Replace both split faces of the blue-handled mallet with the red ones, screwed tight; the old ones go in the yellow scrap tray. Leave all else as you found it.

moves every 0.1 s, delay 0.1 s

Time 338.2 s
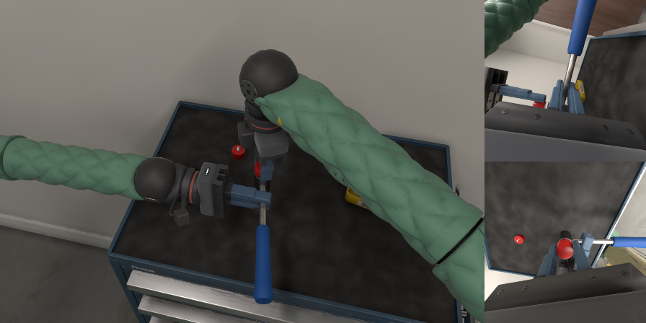C551 R507667380499600501523501403029e584629281 L512675368598500479500600499010e336689406

R499500499501515500500
R499499499501520500500
R498500499500527500500
R498500499500533500500
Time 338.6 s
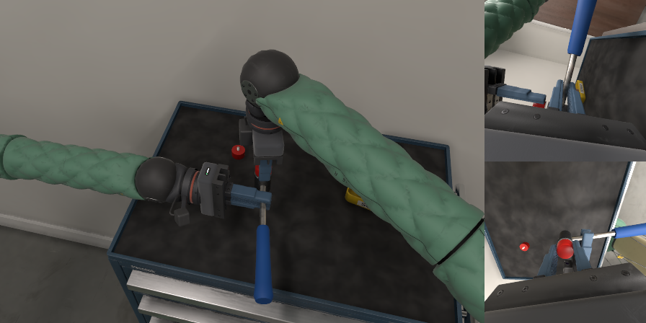C551 R508667380499600501495501400029e584629281 L512675368598500478500600499010e336689406

R498500500500536500500
R498499500501538500500
R498499499501537500500
R498500499501537499500
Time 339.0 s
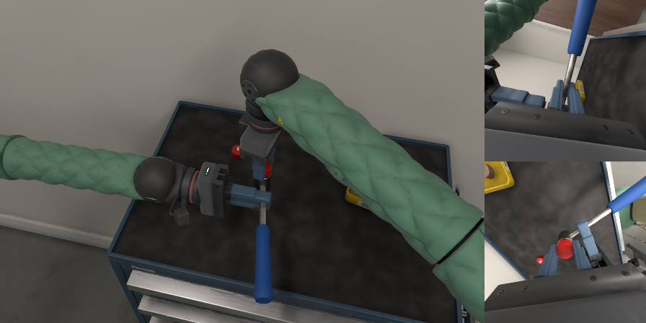C551 R508667381500600501447501415029e584629281 L512675368598500479500600499010e336689406

R499500499500538500500
R499500500500538500500
R499499500500538500500
R498500499500537499500
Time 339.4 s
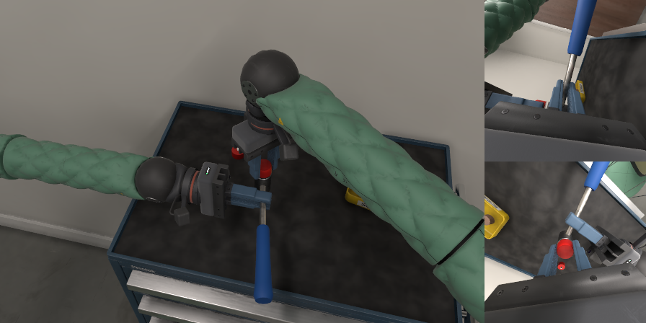C551 R508667382500600501411500453029e584629281 L512675368598500478500600498010e336688406

R498500499501537499500
R498499499501537500500
R499499500500538500500
R499500500500538500500
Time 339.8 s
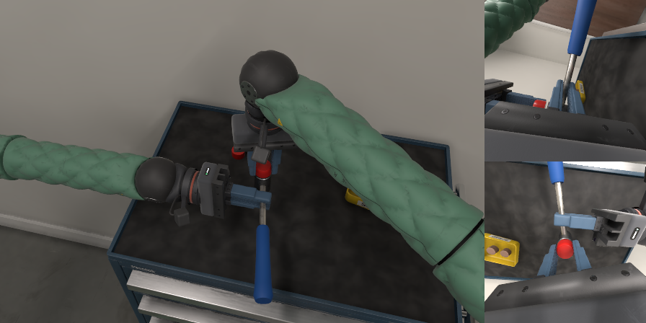C551 R509666382501600501400501504029e584629281 L512675368598500478500600498010e336688406

R499500500500537499500
R499499499500537499500
R498499499500537500500
R498500499500538500500
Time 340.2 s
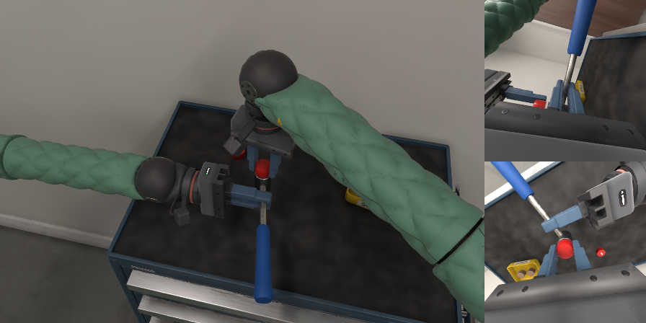C551 R510667381501600500415501553029e584629281 L512675368598500478500600498010e336688406

R499500499500537500500
R499499500500537499500
R499499500500538499500
R498500500500537500500
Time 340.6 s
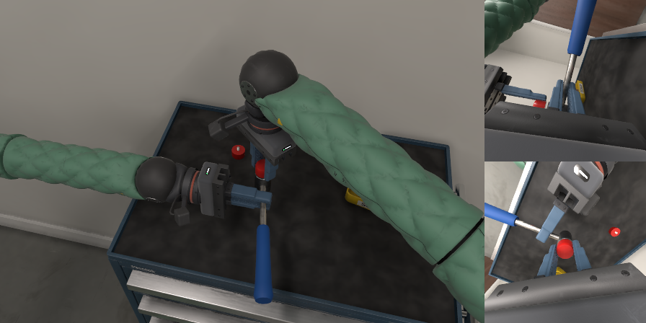C551 R510667381501600499453501588029e584629281 L512675368598500478500600498010e336689406

R499500499500537500500
R499499499500537500500
R499499499500534500500
R498500499500529500500
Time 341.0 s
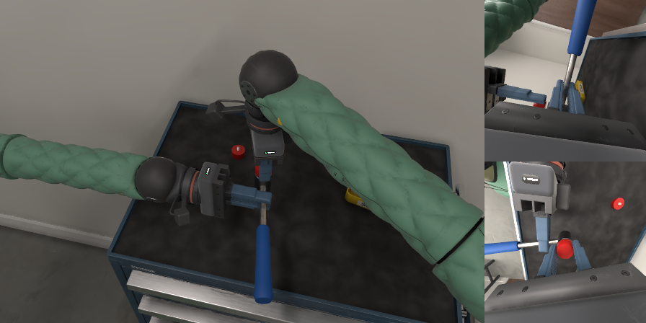C551 R510667380501600499503501600029e584629281 L512675368598500478499600498010e336688406

R498500499500522500500
R498499499500516500500
R499499499500510500500
hold
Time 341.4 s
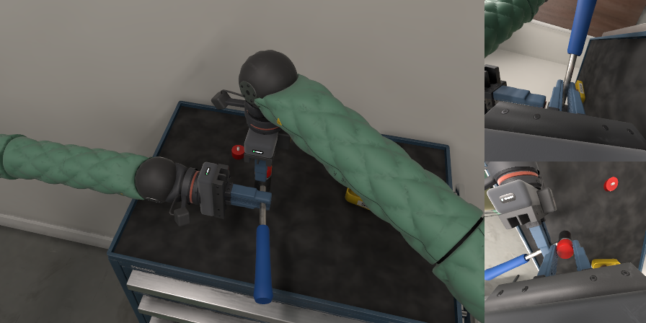C551 R510667380500600499527501596029e584629281 L512675368598500478499600498010e336688406

hold
hold
R498498499
hold
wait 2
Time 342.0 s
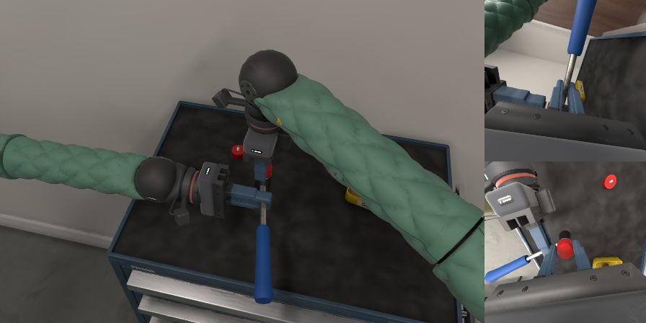C551 R510667380500600499528501596029e584629281 L512675368598500478499600498010e336688406

R499498500
hold
R499497499
hold
R498496499
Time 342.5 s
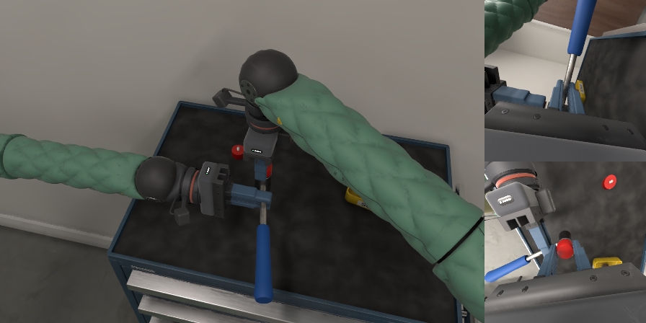C551 R510666380500600499528501596029e584629281 L512675368598500478499600498010e336688406

hold
hold
hold
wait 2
R499497499499500500514
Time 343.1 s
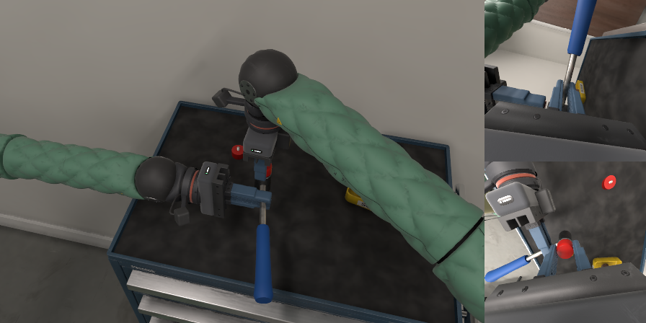C551 R510666380500600499528501596029e584629281 L512675368598500478500600499010e336688406

R499497499499500500513
hold
R498499499500500500500
R498499499500497500500
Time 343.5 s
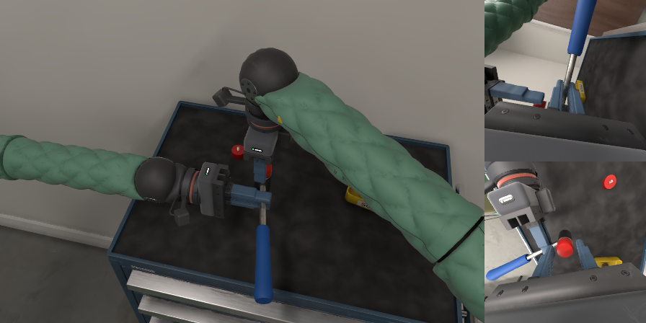C551 R510666380500600499528501596042e584628281 L512675368598500479500600499010e336689406

R498498499500488500500
R498498499500476500500
R499498499500462500500
R499499499500453500500
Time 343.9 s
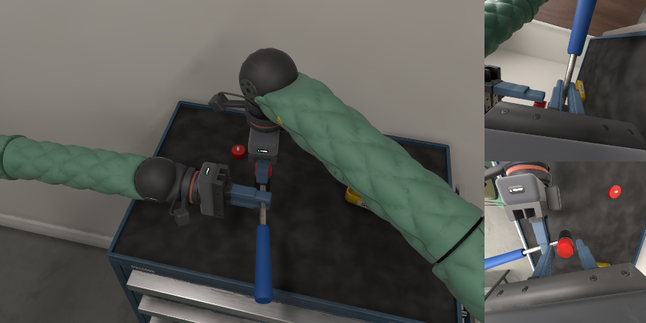C551 R510666380500600499497501600042e584629281 L512675368598500479500600499010e336689406

R499499499500448500500e499505504
R499499499500447500500
R498498499501447500500
R498499499501448500500e499505503
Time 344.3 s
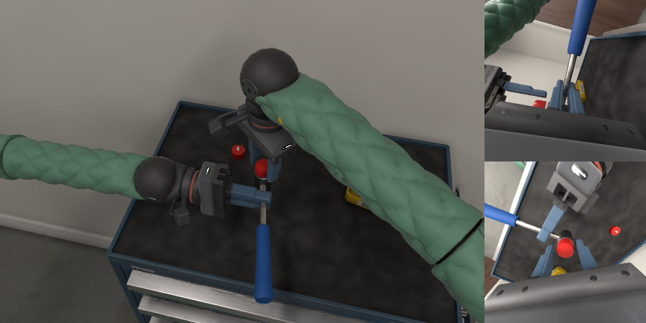C551 R510666381501600499430501571042e584631281 L512675368598500479500600499010e336688406

R498498500500447500500
R498498500500448499500
R498498500500447500500
R498498499500447500500e499504503
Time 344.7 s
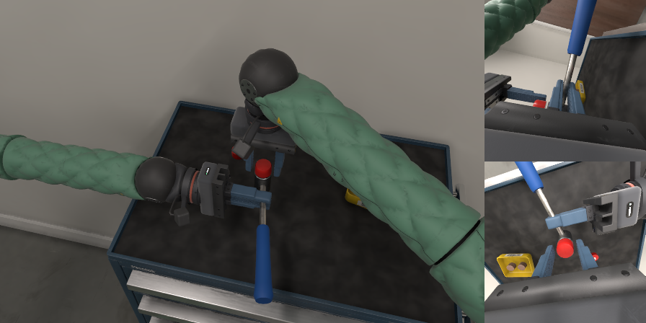C551 R509666382501600500400501504042e584632282 L512675368598500479500600499010e336688406

R498498499500448500500
R498498499501447500500
R499497499500448500500
R499499499500447500500e499505504
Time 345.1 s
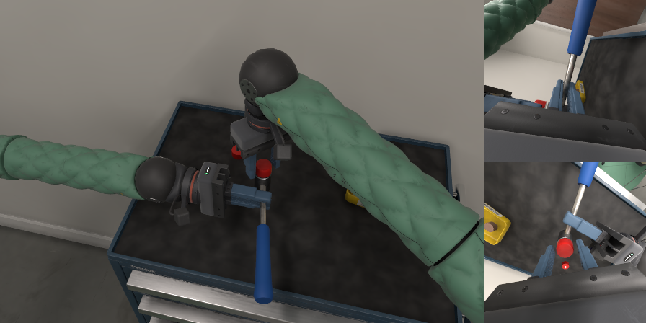C551 R508666381500600501424501436042e584633282 L512675368598500479500600499010e336689406

R498499499500448500500
R498498500500447500500
R499499499500447500500e499506504
R499498500500448500500
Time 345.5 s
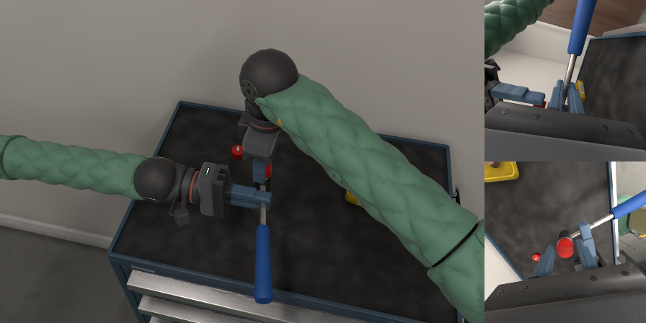C551 R508666381499600501488501401042e584635282 L512675368598500479500600499010e336689406

R499498499500448500500
R498499498500447500500
R499498499500448500500e499504505
R498498499500448500500
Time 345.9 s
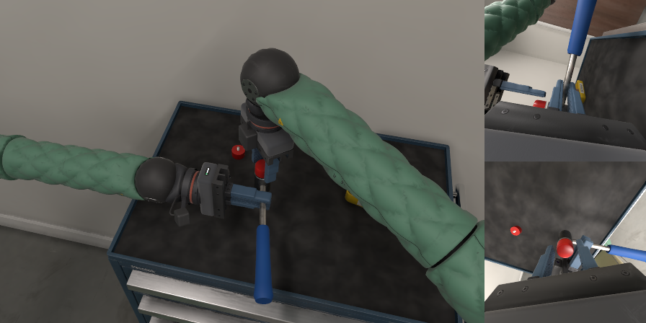C551 R508666380499600500558501419042e584636282 L512675368598500479500600499010e336688406

R498498499500447500500
R498497499500448500500
R499499499500448500500e499503505
R499499500500451500500
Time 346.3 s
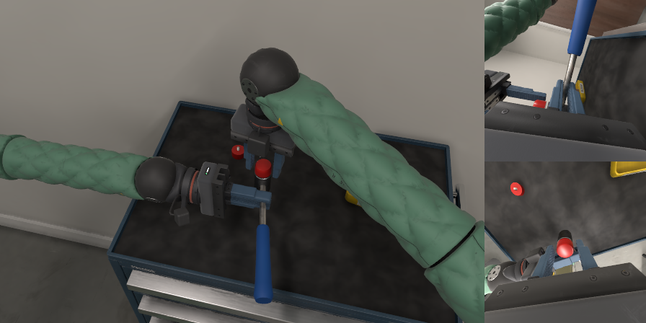C551 R508666379498600499598501479042e584637283 L512675368598500479500600499010e336688406

R499498500500460500500
R498498500500471500500
R498498499500486500500
hold
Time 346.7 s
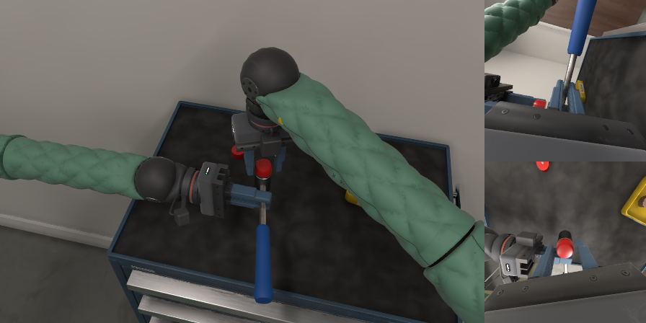C551 R509666379499600499597502522042e584637283 L512675368598500479500600499010e336689406

hold
R499498499501500499460
R499498499501500499460
R499498499500500500460
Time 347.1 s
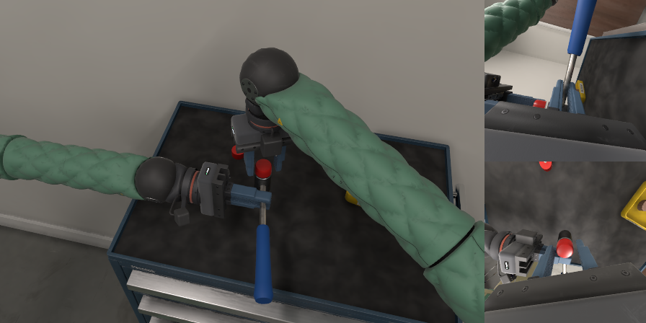C551 R509666379499600499597501523032e584637283 L512675368598500479500600499010e336689406

R498499499500500500468
hold
hold
hold
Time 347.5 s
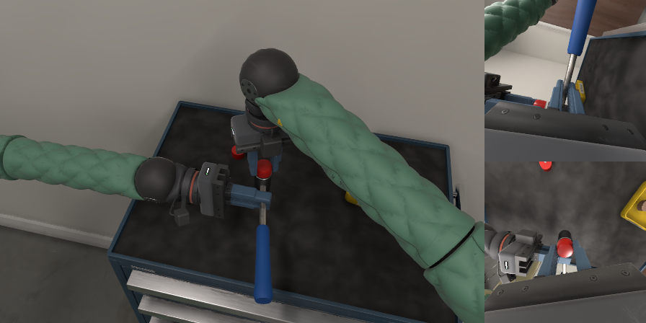C551 R509666379499600499597501523029e584637283 L512675368598500479500600499010e336689406

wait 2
R498498499500511500500
R498498499500523500500
R498499500500536500500e499499504
R498499500500546500500
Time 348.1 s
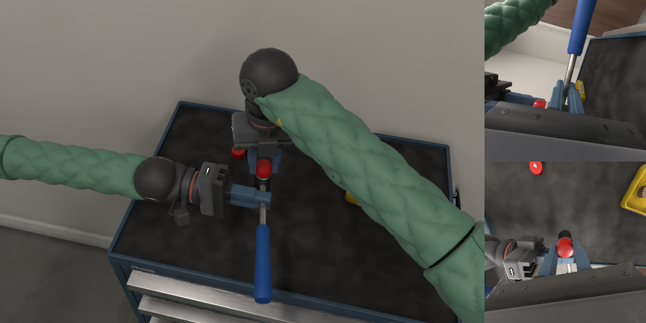C551 R509666379499600499600501494029e584637283 L512675368598500479500600499010e336689406

R498498499500552500500
R498498499500553500500
R498499499501553500500e499499502
R498499499501552500500
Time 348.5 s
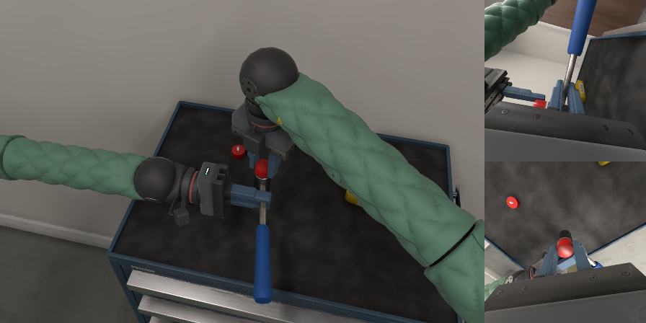C551 R508666379499600500570501429029e584636283 L512675368598500479500600499010e336689406

R498499499501553500500
R498500499500553500500e499500502 Le503496503
R499499500500552500500
R499499500501552500500
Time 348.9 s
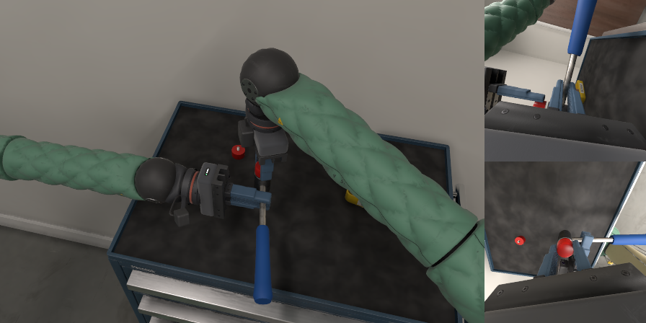C551 R508666380499600500502500400029e584635282 L512675368598500479500600499010e336689406

R499499500501552499500
R499499499501554499500e499498502
R498499499501553499500
R498499499501553499500
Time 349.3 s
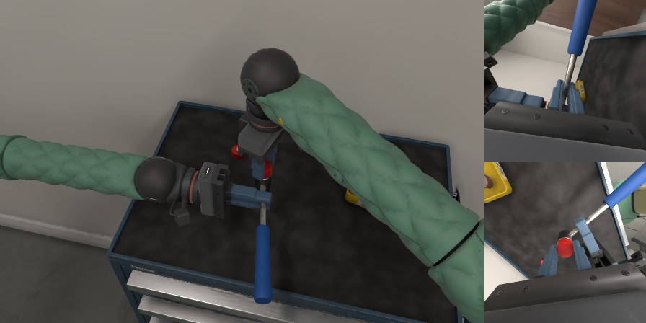C551 R508666381500600501433500425029e584633282 L512675368598500478500600499010e336689406

R498499500500552499500
R498499500500553500500e499498503
R499499500500552500500
R499499499501553499500
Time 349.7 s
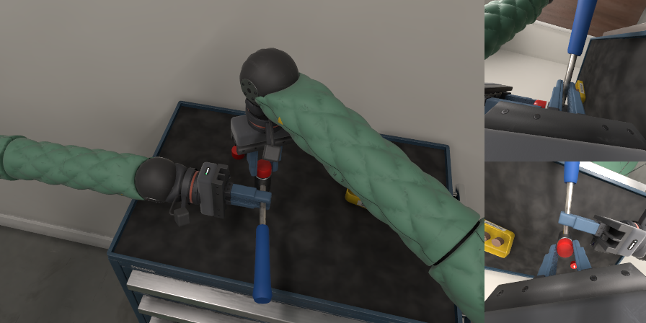C551 R509666382500600500401500489029e584632281 L512675368598500478500600498010e336689406

R499499499500553499500
R499499499500553499500e498499505
R498499500500552500500 L498497499
R498499499500552500500
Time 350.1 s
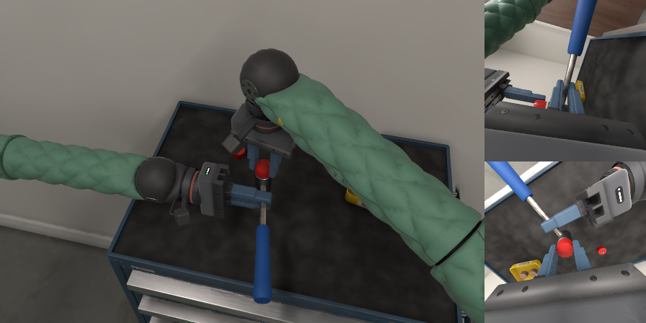C551 R510666381501600500420501560029e584631281 L512675368598500478500600498010e336688406

R498499498500553500500e498499504
R499499499500552499500
R498499499499553500500
R498499499499551500500e498498505
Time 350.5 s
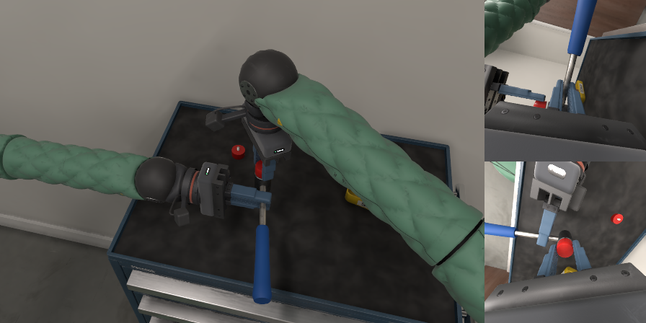C551 R510666380501600500483501598029e584630281 L512675368598500478500600498010e336688406

R498499499499542500500
R499499499500532500500
R499499499500517500500
R499499499499506500500
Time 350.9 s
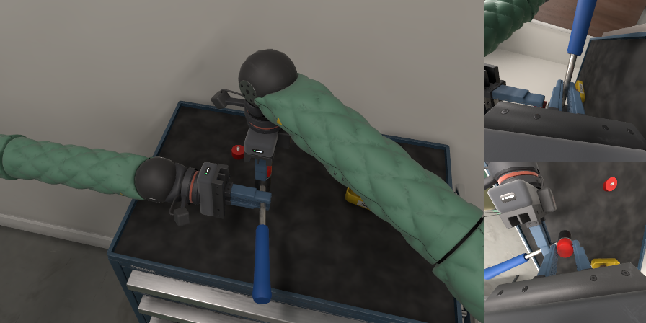C551 R510666380501600499528500596029e584629281 L512675368598500478499600498010e336688406

hold
hold
R498499499500500500514
R498499499500500500513
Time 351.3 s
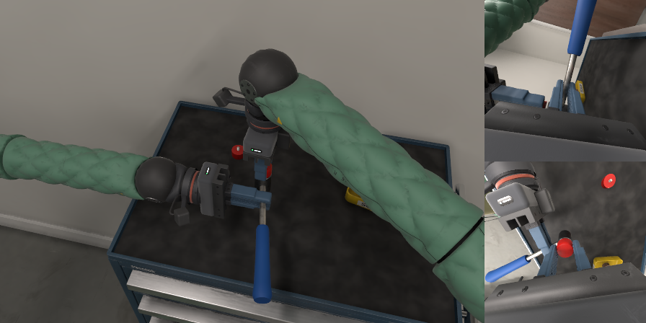C551 R510666380501600499529501596029e584629281 L512675368598500478499600498010e336688406

hold
hold
R499498499500498500500
R499498499500490500500
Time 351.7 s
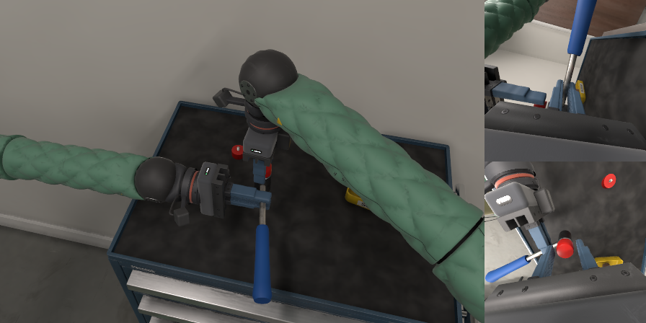C551 R510666380500600499528501596042e584629281 L512675368598500479500600499010e336689406

R498498499500478500500
R498498499500464500500
R498498500500454500500e498503505
R499498500500448500500
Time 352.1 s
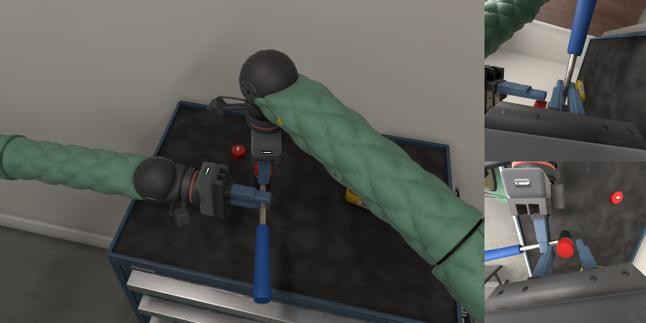C551 R510666380501600499483501599042e584630281 L512675368598500479500600499010e336689406

R499498499500448500500
R498497499500448500500
R498498499500447500500e499505504
R498499499500448500500
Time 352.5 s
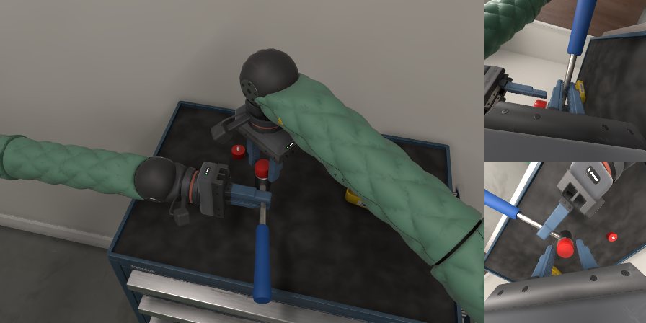C551 R510666381501600500421501561042e584631281 L512675368598500479500600499010e336689406

R498498499501447500500
R498498500501448500500e499505504
R499499500500448500500
R499499499500447499500
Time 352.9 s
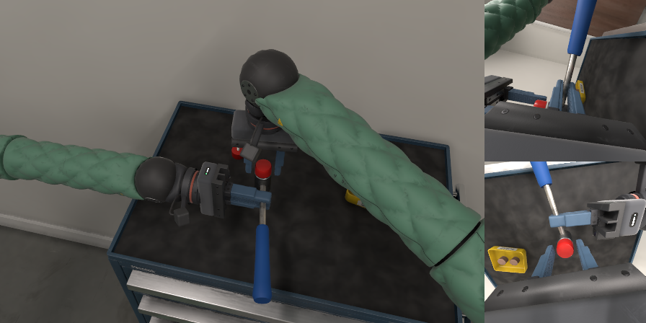C551 R509666382501600501400501490042e584632281 L512675368598500479500600499010e336689406

R498499498500448500500
R498498499500447500500e499505504
R499498499500448500500
R498498499500447500500
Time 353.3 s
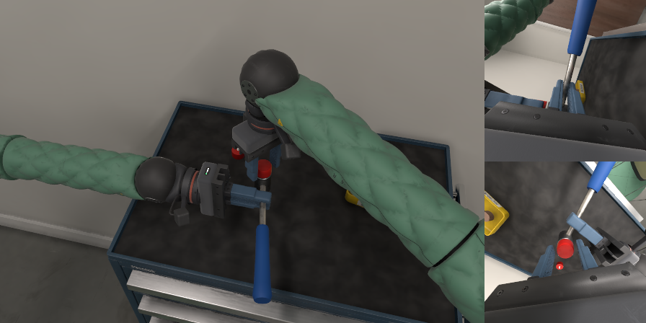C551 R508666381500600501434501425042e584633282 L512675368598500479500600499010e336688406

R498500499500448500500
R498498500500447500500e498504504
R498498499500448500500
R498498499500448500500
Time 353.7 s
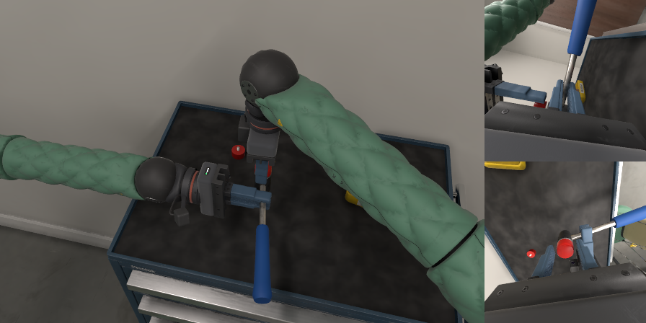C551 R507666380499600501502501400042e584635282 L512675368598500479500600499010e336689406

R498498499500448500500e499505504
R499498499500446500500
R499497499500447500500
R498498499500447500500e499505505
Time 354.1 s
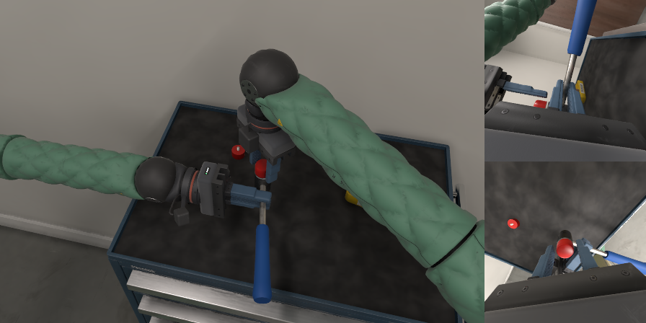C551 R508666379499600500569501428042e584636282 L512675368598500479500600499010e336688406

R498499499500447500500
R498499500500447500500
R498498500500449500500e499504504
R499499499500458500500
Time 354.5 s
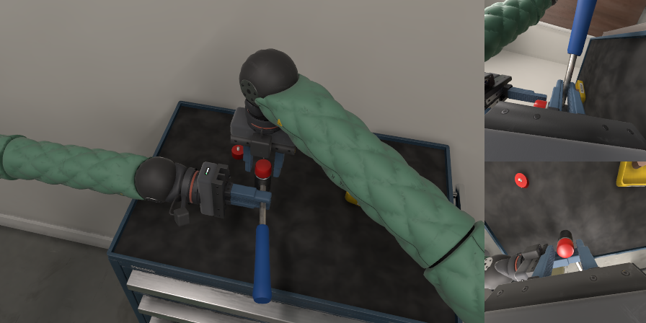C551 R508666379499600499600501494042e584637283 L512675368598500479500600499010e336689406

R499498499500470500500
R498499499500483500500
R498498500
hold
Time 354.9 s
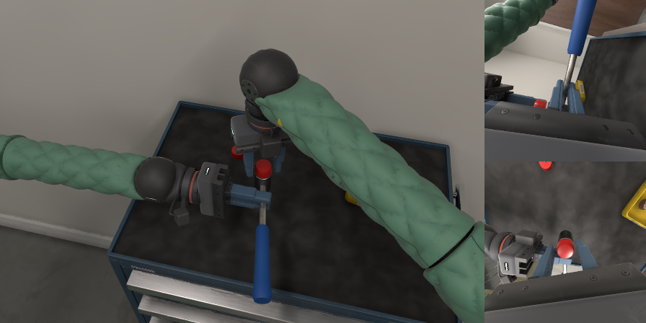C551 R509666379499600499597502523042e584637283 L512675368598500479500600499010e336689406

hold
R498498499500500499460
R498498499500500500460
R498498499500500500460
